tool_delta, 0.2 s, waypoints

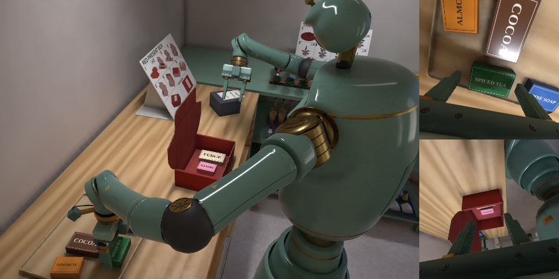R 121 596 1174, -15 82 -55, 97 1 -25, 55. L -213 755 577, 1 100 0, 13 0 99, 101. Base. Camera 1597, 3 56 83, 100 -5 0

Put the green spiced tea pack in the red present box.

R500500499500500500500 L500500520500500500500 B500500500
